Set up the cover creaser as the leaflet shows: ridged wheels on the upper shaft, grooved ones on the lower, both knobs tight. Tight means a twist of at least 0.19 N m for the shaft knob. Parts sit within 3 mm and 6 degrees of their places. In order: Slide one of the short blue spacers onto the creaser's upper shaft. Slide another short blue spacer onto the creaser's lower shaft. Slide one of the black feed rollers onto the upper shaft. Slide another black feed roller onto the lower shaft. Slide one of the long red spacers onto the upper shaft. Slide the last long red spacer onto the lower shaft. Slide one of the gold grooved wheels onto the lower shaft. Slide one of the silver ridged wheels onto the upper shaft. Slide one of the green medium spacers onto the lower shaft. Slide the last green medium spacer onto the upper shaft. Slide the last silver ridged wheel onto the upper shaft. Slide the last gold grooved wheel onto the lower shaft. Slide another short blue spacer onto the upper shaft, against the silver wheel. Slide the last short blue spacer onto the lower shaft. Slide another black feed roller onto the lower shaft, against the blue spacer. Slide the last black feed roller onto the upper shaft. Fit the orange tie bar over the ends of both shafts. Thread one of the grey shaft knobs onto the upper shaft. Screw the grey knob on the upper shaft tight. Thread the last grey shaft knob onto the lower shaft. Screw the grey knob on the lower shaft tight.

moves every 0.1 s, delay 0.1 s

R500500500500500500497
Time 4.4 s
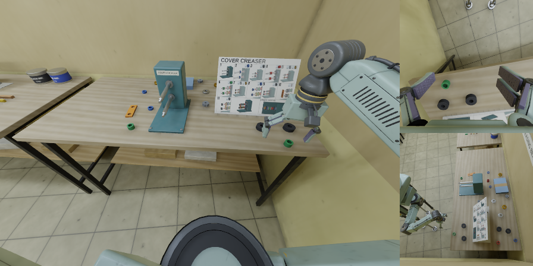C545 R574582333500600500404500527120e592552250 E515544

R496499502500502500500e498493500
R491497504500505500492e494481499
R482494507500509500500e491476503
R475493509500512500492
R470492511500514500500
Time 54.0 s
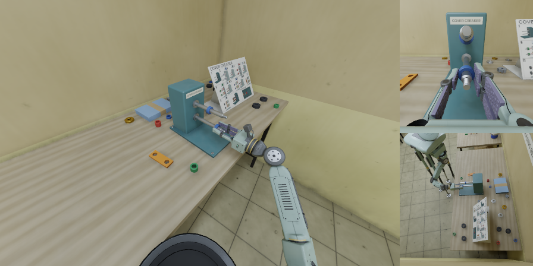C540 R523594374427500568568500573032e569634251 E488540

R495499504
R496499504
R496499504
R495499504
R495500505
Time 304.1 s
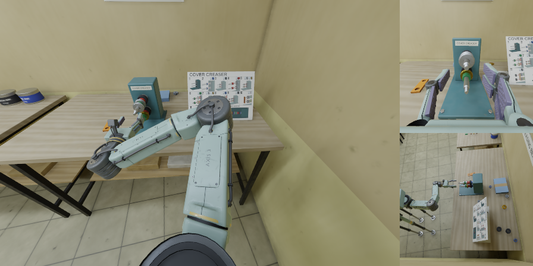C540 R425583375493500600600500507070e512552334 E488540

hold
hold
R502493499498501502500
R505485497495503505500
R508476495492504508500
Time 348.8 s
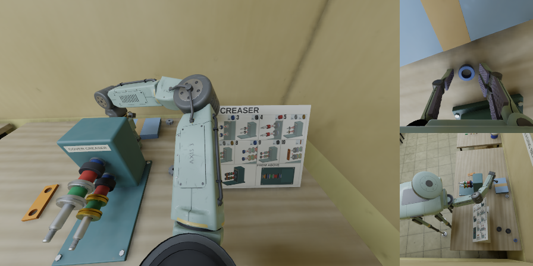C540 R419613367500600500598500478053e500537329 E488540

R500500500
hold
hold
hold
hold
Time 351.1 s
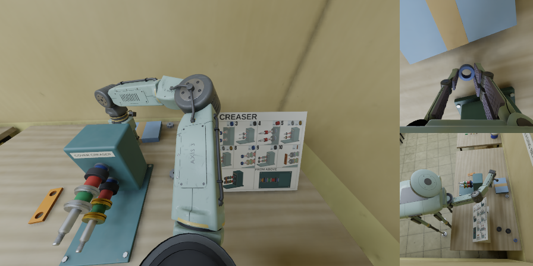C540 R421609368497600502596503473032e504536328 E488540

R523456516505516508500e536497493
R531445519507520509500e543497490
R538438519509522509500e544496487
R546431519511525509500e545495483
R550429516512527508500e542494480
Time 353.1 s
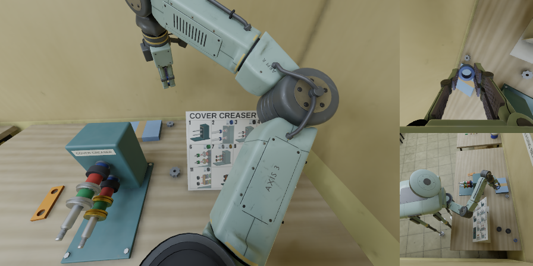C540 R471540379495587550537548420032e543528308 E488540

B460507499
B453508499
B446509499
B440510499
B436511499
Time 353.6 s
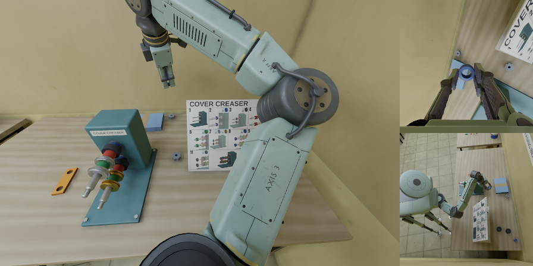C540 R470540379495587550537548420032e543528308 E488540

B431512499
B429512499
B427512499
B426513499
B428513499
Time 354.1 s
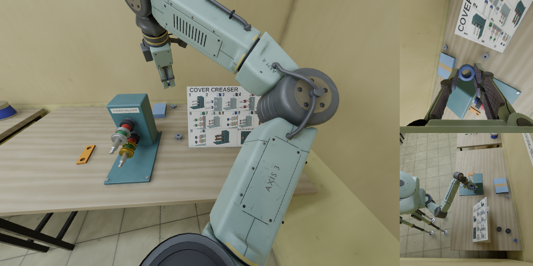C540 R470540379495587550537548420032e543528308 E488540

B430512499
B432511499
B437510499
B442510499
B448509499
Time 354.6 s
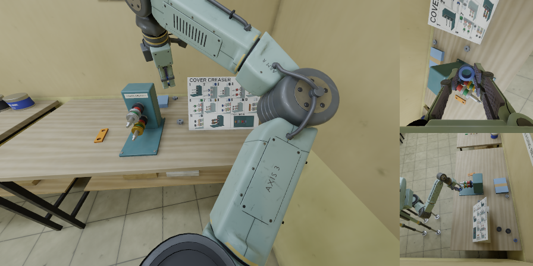C540 R471540379495586550537548420032e543528308 E488540

B455508499
B463506499
B471505500
B479503500
B488502500
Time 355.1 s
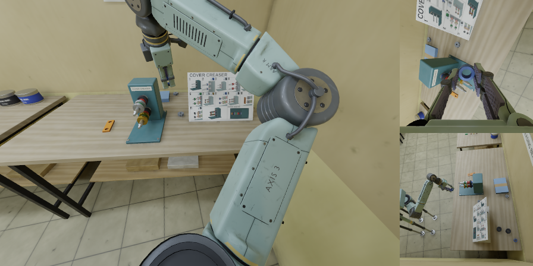C540 R471540379495586550537548421032e543528309 E488540

hold
hold
hold
hold
hold
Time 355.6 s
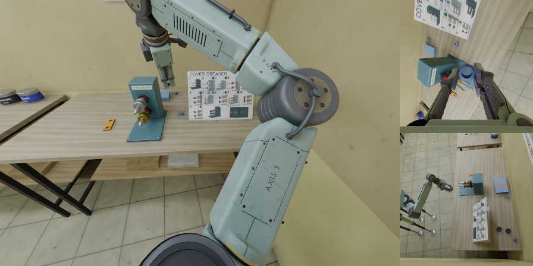C540 R471540379495587550537548420032e543528308 E488540

R497503499502499498500
R494507499505497495500e500506505
R491511498508495492500e499511510
R489514498509494490500e498515513
R487517497510493488500e497514513
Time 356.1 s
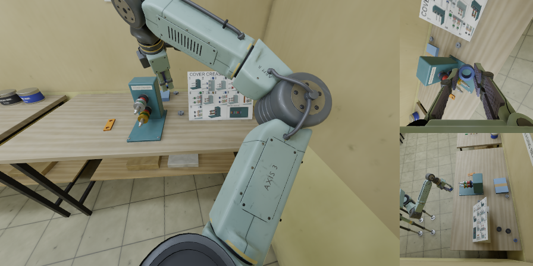C540 R467544379500582558547551428032e543532311 E488540

R487517497511493488500
R487516497511493488500e497508508
R487516497510493488500e495512511
R486516498510493489500
R486516498511493489500
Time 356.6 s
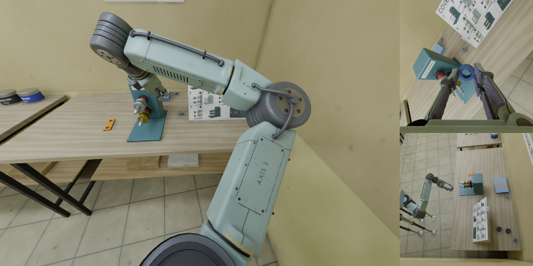C540 R460552377508568573566551445032e541536316 E488540

R486515496511493489500e494504507
R486515496510493489500e492511511
R486516497510493489500
R486516498511493488500
R486515497511493488500e490503508
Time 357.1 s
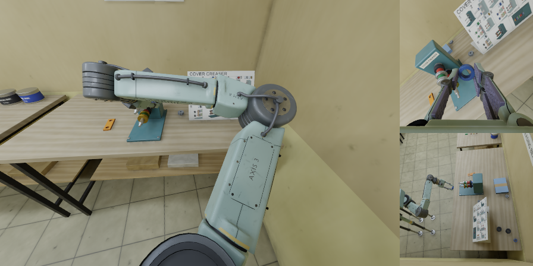C540 R453560376510551586581545464032e537538319 E488540

R486516496510493488500e490511512
R487517497510493489500
R487516497511493489500
R486515497511493489500e489505508
R486515498510493488500e488512512
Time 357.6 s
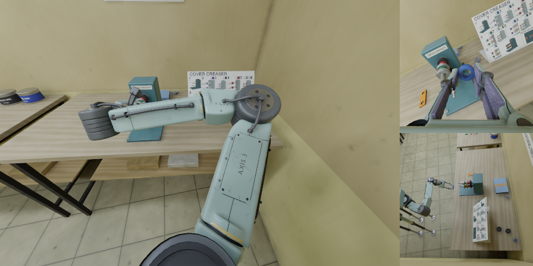C540 R446568374507531595593532482032e531541324 E488540

R486516498510493489500
R484516497511493489500
R479516498511493488500e480510511
R476516501510493488500e477515514
R471518503510493488500
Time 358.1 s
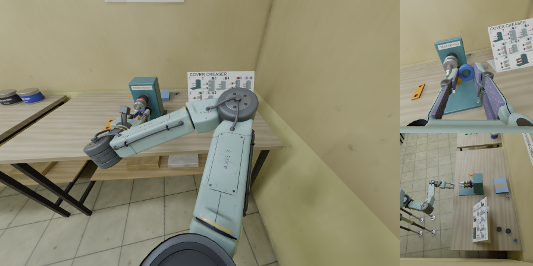C540 R435578374499510599599512500032e522547329 E488540

R469516503511493489500
R475513503508495492500e476506507
R484509503505497495500e487510505
R492504501502498497500
hold
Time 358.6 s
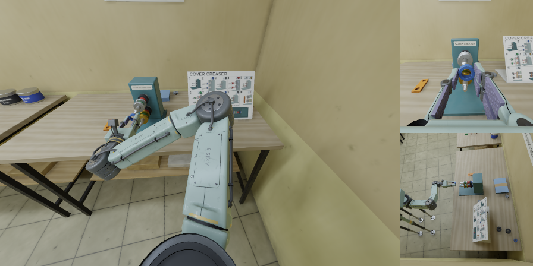C540 R426582375493500600600501507032e512549333 E488540

hold
hold
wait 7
R500501501
R500501504
R499502505
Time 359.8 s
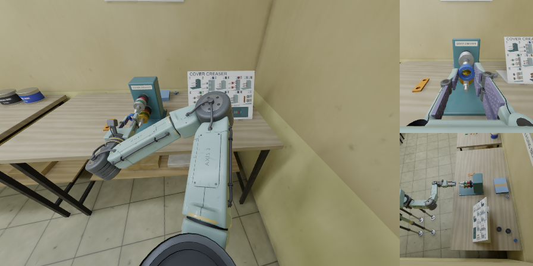C540 R426582376493500600600500507032e512549333 E488540

R499502506
R499502505
R499501506
R499501506
R499500506
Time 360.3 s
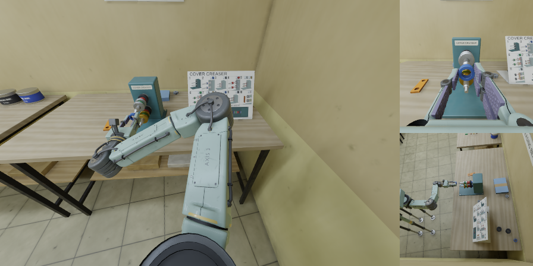C540 R425583379493500600600500507032e512549333 E488540

R499500505
R499500506
R500501506
R500500506
R500500506
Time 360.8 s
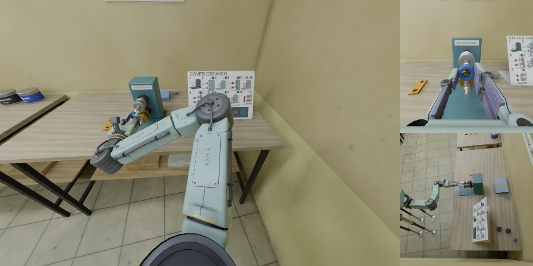C540 R425583381493500600600500507032e512550333 E488540

R499500506
R499500506
R499500505
R500500506
R500500506
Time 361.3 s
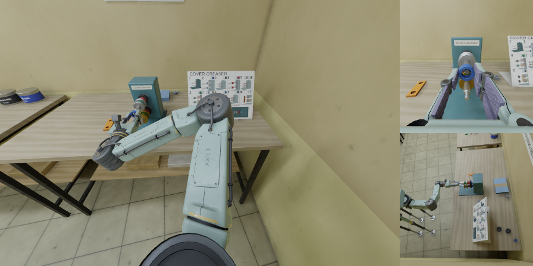C540 R424583384493500600600500507032e512550333 E488540

R500500506
R500500505
R500500506
R500500506
R500500506
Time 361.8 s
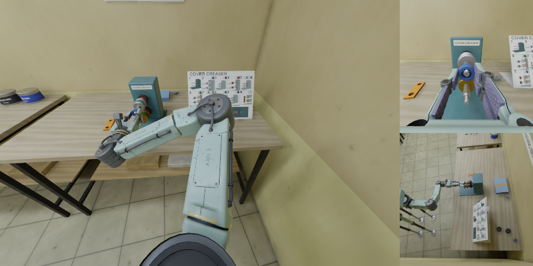C540 R424583387493500600600500507032e513550333 E488540

R499501506
R499501507
R499501507
R500501507
R500501506
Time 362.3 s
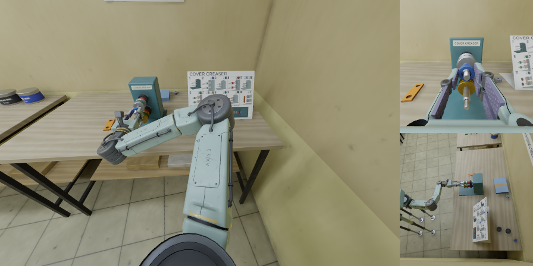C540 R424583391493500600600500507032e513551334 E488540

R499501506
R499501507
R499501507
R499501507
R499501507
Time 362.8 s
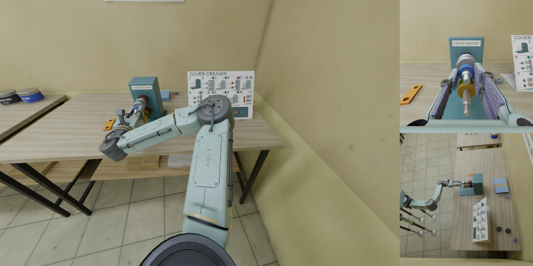C540 R424583394493500600600500507032e513551334 E488540

R499501506
R500501506
R500501506
R500501507
R499501507
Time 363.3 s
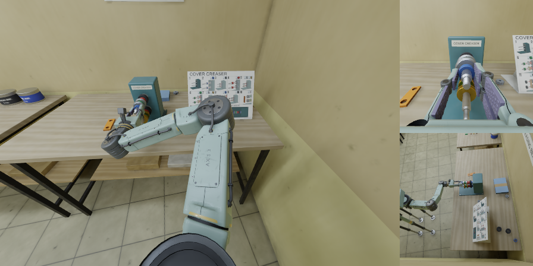C540 R424583397493500600600500507032e513552334 E488540

R499501507
R499501507
R499501508
R500501501
hold
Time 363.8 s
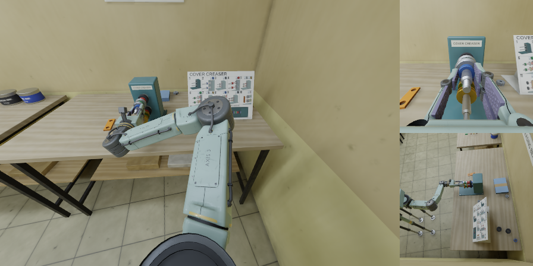C540 R424583398493500600600500507032e513552334 E488540

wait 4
R500501500
hold
hold
hold
R500501500500500500518
hold
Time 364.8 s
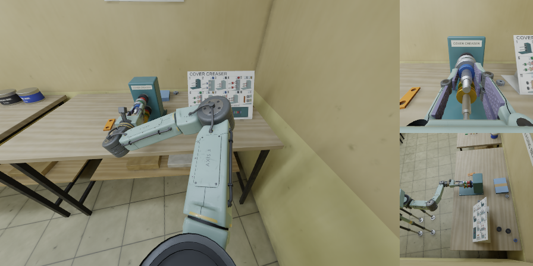C540 R424583398493500600600500507034e513552334 E488540

hold
hold
hold
hold
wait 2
R500500494
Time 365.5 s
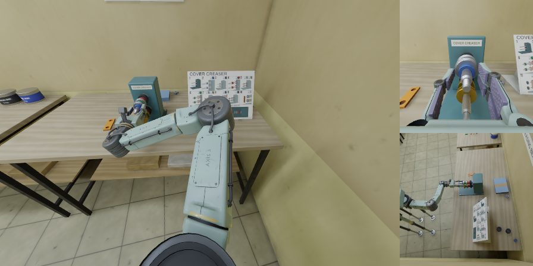C540 R424583398493500600600500507050e513552334 E488540

R500501486
R501500475
R502500468
R503499465
R502499466
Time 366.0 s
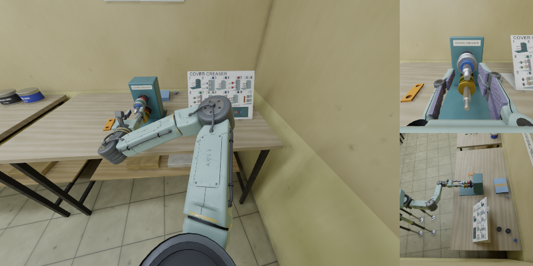C540 R424583387492500600600500508050e513551334 E488540

R501499473499500501500
R500500482e496497500
R501501492
hold
R500501500
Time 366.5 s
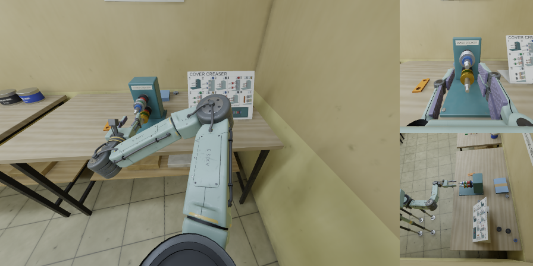C540 R425583377492500600600501508050e512551334 E488540

hold
hold
hold
R502494499498502502500
R504487498496503505500
R506478496494505508500
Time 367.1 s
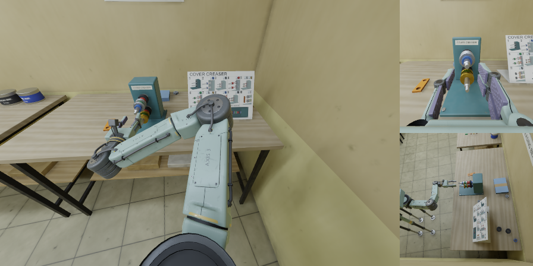C540 R425582376494502600600503506050e513550333 E488540

R509474495492506511500
R511474497490507512500
R514478500490507512500
R515482504491507512500
R517486506491507512500
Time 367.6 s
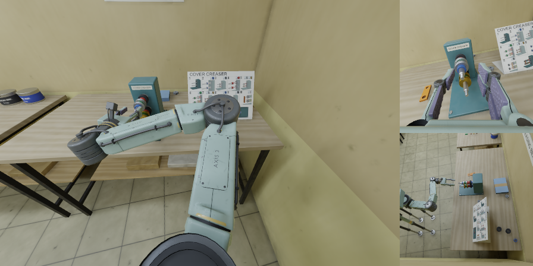C540 R431570375503517598597522493050e518551333 E488540

R518488508491507512500
R520488510491507513500
R521489510491506513500e516506497
R521490510491506512503e516497494
R520491510491507512503e516490491
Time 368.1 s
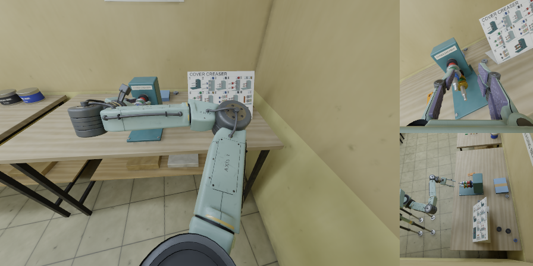C540 R442563380508537593587542476050e526554331 E488540

R520490510491507512503e515488490
R520489510490507512496
R520488510490506512495e511500496
R519491511490506512500e512498494
R519490511491507512500e513492491
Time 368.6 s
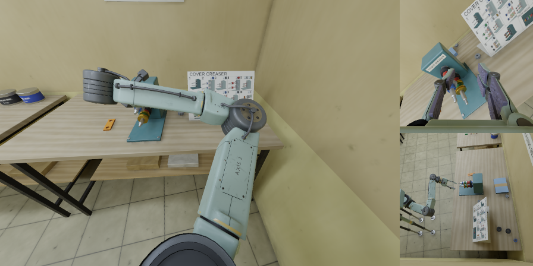C540 R451558385509552585575553459048e532551328 E488540

R519489510491507512500
R520488509491507512500
R520489510490507512500
R520489510491507512500e507501497
R519490510491506512500e509495494
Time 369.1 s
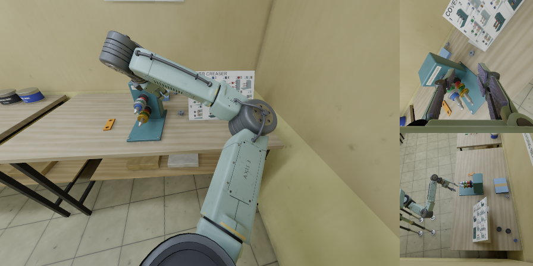C540 R462552391505569572554559440048e536551326 E488540

R521490510491506512503e510490491
R520490510491506512500
R520490510491507512500
R519490510491507512496
R519489510490507512495
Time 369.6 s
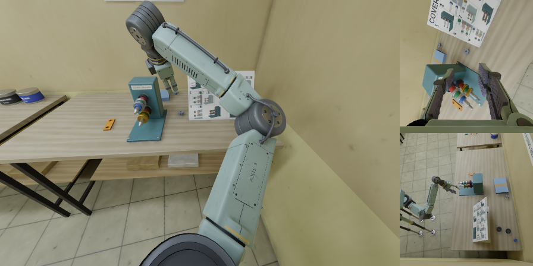C540 R471547395498579561536558427051e539549324 E488540

R519489509490507512500
R518490508491506511500e500496499
R513492506494505509500
R509494504496503506500
R504497502
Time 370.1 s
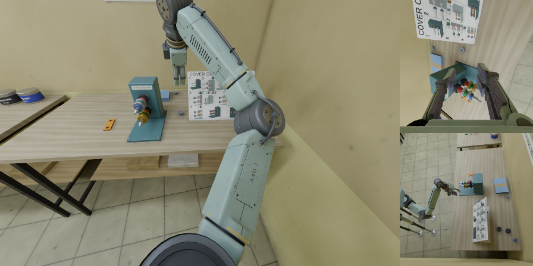C540 R479543399487586549517550415046e538549324 E488540

hold
hold
R500500500500501500500
hold
hold
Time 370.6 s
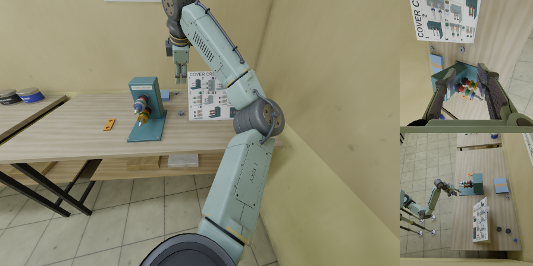C540 R480542400487587548515550415046e538548324 E488540

hold
B504498499
B512494498
R500501501 B521489497
B530485496
B537481495
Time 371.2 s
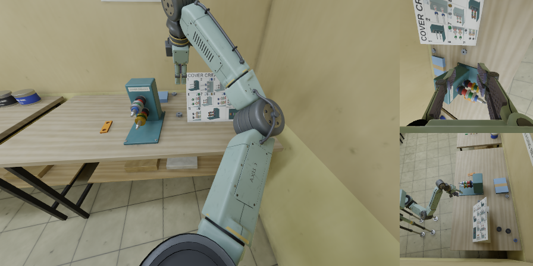C540 R480542400487587548516550415046e538548324 E488540

B544477493
B550473492
B556470491
B560468491
B563467491
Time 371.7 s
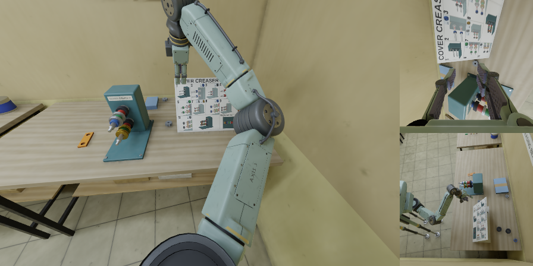C540 R480542400487587548516550415046e538548324 E488540

B564467491
B566466490
B565466490
B562467490
B560468491
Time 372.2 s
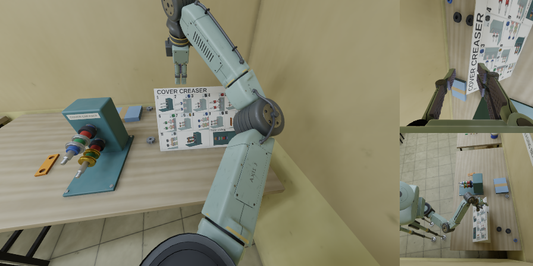C540 R480542400487587548516550415046e538548324 E488540

B554472492
B550474493
B543478493
B536481494
B528485496
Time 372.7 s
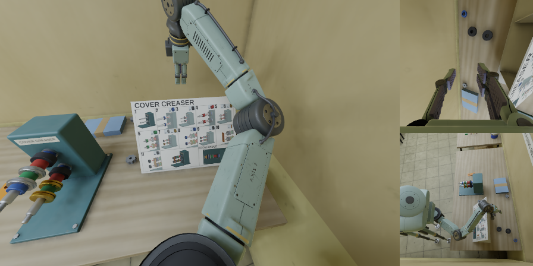C540 R480542400487587548516550415046e538548324 E488540

B519490497
B511495498
hold
B501499500
hold
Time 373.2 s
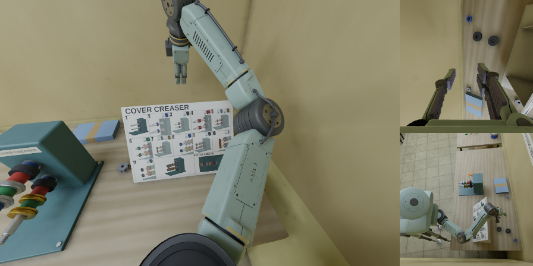C540 R480542400487587548516550415046e538548324 E488540

B502498500
B504498500
B505498499
B506498499
B506497499
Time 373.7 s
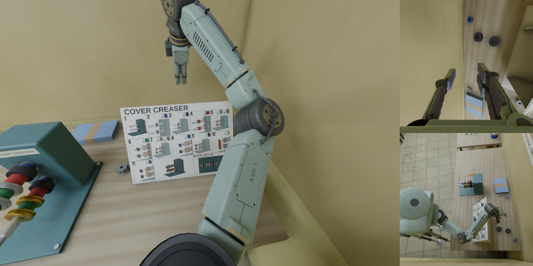C540 R480542400487587548516550415046e538548324 E488540

B507496499
B507496499
B508496499
B508496499
B509496499
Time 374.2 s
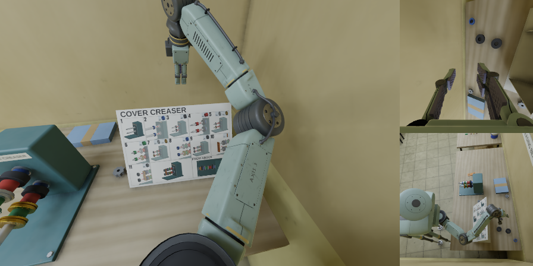C540 R480542400487587548516550415046e538548323 E488540

B509495499
B509495498
B510495498
B510495498
B510495499
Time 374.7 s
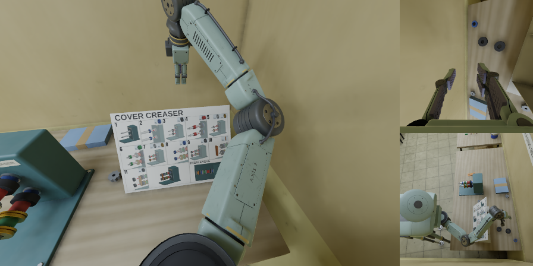C540 R480542400487587548516550415046e538548324 E488540

B510494499
B510495499
B510495498
B510495498
B510495498
